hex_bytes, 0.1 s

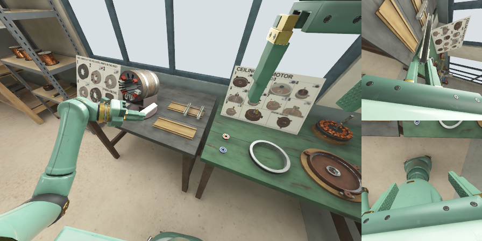R 167 93 141, 0 100 0, 99 0 -16, 110. L -168 350 378, 80 47 37, 52 -86 -2, 15. Base. Camera 530, 0 70 71, 100 0 0

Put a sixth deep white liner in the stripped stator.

80080080080080080000083482E74A795800742FF2800800800
